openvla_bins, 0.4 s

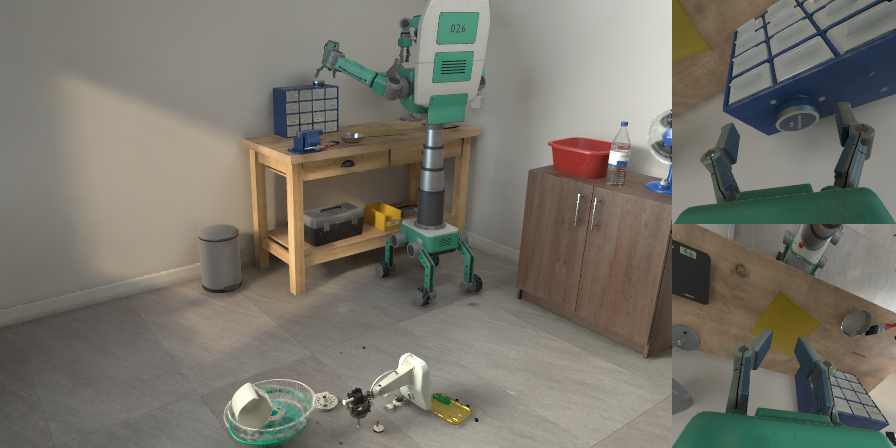R 425 -1012 3610, 1 94 33, -74 23 -63, 31. L -70 -935 3707, -23 66 71, -93 7 -37, 106. Base. Camera 1594, 0 -94 -33

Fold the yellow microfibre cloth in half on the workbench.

128 193 154 128 74 110 67 177 165 95 101 197 162 233 128 128 128
